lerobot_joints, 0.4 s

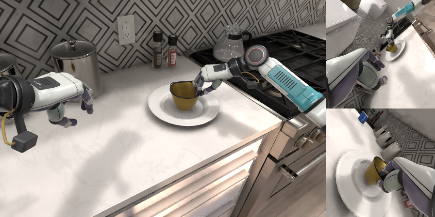R joints 53 42 -28 75 87 -66 -54, 659 -259 72, 31 16 -94, 47 83 30, 0, tips 15 45 121, 22 58 122, 7 57 122, -8 29 64, -17 31 56. L joints 64 53 -36 103 96 -67 -32, 559 175 215, 31 -23 -92, -35 88 -33, 25, tips 15 -28 121, 24 -67 123, 6 -67 123, -8 -31 78, -18 -32 70. Torso joints 404. Camera 159 218 520, 67 -42 -61, -51 -86 3
{"right_j1.pos": 53.3, "right_j2.pos": 42.2, "right_j3.pos": -28.5, "right_j4.pos": 75.1, "right_j5.pos": 86.9, "right_j6.pos": -65.7, "right_j7.pos": -54.0, "right_grip.pos": 0, "right_thumb_x.pos": 14.6, "right_thumb_y.pos": 44.7, "right_thumb_z.pos": 121.3, "right_index_x.pos": 22.5, "right_index_y.pos": 58.3, "right_index_z.pos": 122.0, "right_middle_x.pos": 6.9, "right_middle_y.pos": 57.1, "right_middle_z.pos": 122.5, "right_ring_x.pos": -7.7, "right_ring_y.pos": 28.9, "right_ring_z.pos": 64.1, "right_little_x.pos": -17.0, "right_little_y.pos": 30.7, "right_little_z.pos": 56.4, "left_j1.pos": 63.8, "left_j2.pos": 53.4, "left_j3.pos": -36.1, "left_j4.pos": 102.6, "left_j5.pos": 95.8, "left_j6.pos": -66.6, "left_j7.pos": -31.6, "left_grip.pos": 27, "left_thumb_x.pos": 15.0, "left_thumb_y.pos": -27.6, "left_thumb_z.pos": 121.4, "left_index_x.pos": 23.8, "left_index_y.pos": -67.3, "left_index_z.pos": 122.9, "left_middle_x.pos": 6.5, "left_middle_y.pos": -67.4, "left_middle_z.pos": 122.7, "left_ring_x.pos": -8.4, "left_ring_y.pos": -31.3, "left_ring_z.pos": 78.3, "left_little_x.pos": -17.9, "left_little_y.pos": -31.8, "left_little_z.pos": 70.3, "t1.pos": 404.1}

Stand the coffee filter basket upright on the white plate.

{"right_j1.pos": 52.9, "right_j2.pos": 42.1, "right_j3.pos": -28.4, "right_j4.pos": 75.0, "right_j5.pos": 86.9, "right_j6.pos": -65.4, "right_j7.pos": -54.4, "right_grip.pos": 0, "right_thumb_x.pos": 13.8, "right_thumb_y.pos": 59.8, "right_thumb_z.pos": 114.2, "right_index_x.pos": 21.6, "right_index_y.pos": 51.2, "right_index_z.pos": 119.9, "right_middle_x.pos": 5.9, "right_middle_y.pos": 47.5, "right_middle_z.pos": 118.0, "right_ring_x.pos": -7.9, "right_ring_y.pos": 29.2, "right_ring_z.pos": 62.7, "right_little_x.pos": -16.5, "right_little_y.pos": 30.6, "right_little_z.pos": 57.4, "left_j1.pos": 63.8, "left_j2.pos": 53.4, "left_j3.pos": -36.1, "left_j4.pos": 102.6, "left_j5.pos": 95.8, "left_j6.pos": -66.6, "left_j7.pos": -31.6, "left_grip.pos": 27, "left_thumb_x.pos": 15.2, "left_thumb_y.pos": -26.7, "left_thumb_z.pos": 121.8, "left_index_x.pos": 23.5, "left_index_y.pos": -67.6, "left_index_z.pos": 123.4, "left_middle_x.pos": 6.5, "left_middle_y.pos": -67.6, "left_middle_z.pos": 122.5, "left_ring_x.pos": -8.4, "left_ring_y.pos": -31.1, "left_ring_z.pos": 77.2, "left_little_x.pos": -17.6, "left_little_y.pos": -32.0, "left_little_z.pos": 71.0, "t1.pos": 404.1}
